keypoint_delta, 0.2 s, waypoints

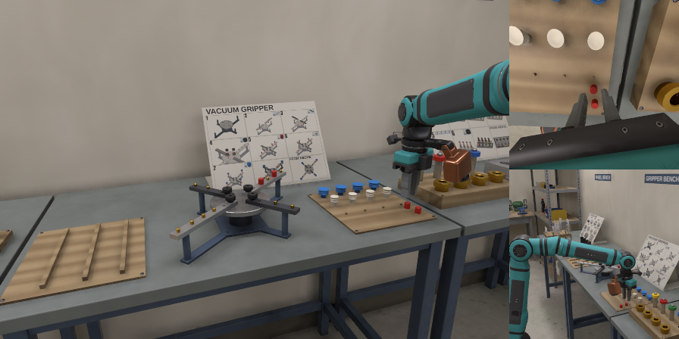R 422 363 899, 0 100 0, 83 0 56, 26. Camera 412, -1 30 95, 100 2 0

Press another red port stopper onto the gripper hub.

R499499500
